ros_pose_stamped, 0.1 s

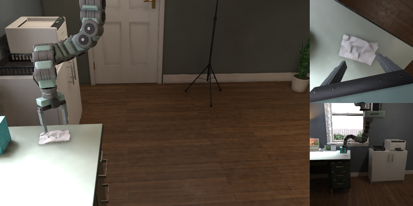R 537 -152 824, 10 5 -99, -69 72 -4, 94. Base. Camera 1656 231 1565, -87 6 -49, 5 100 2
pose: {position: {x: 0.5367, y: -0.1524, z: 0.8236}, orientation: {x: -0.371, y: 0.927, z: 0.003, w: 0.056}}
gripper: {position: 0.0938}
base: {forward: 0.0000, left: 0.0000, turn_left: 0.000}

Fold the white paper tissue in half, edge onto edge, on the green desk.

pose: {position: {x: 0.5438, y: -0.1609, z: 0.8296}, orientation: {x: -0.276, y: 0.959, z: 0.001, w: 0.068}}
gripper: {position: 0.0995}
base: {forward: -0.0001, left: 0.0001, turn_left: 0.000}
